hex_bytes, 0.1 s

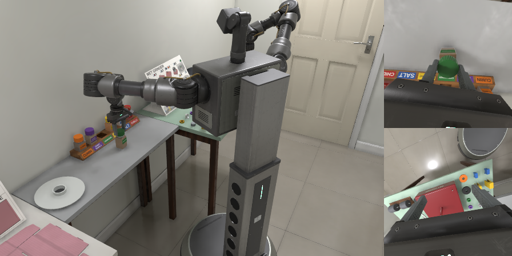R 303 734 1792, -1 100 0, -59 0 -81, 110. L -382 896 1482, -1 100 0, -61 0 -79, 46. Base. Camera 996, 0 51 86, 100 0 0

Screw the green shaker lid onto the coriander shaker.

8008008008008008000008027FC8087FB80AA74B3A800800800
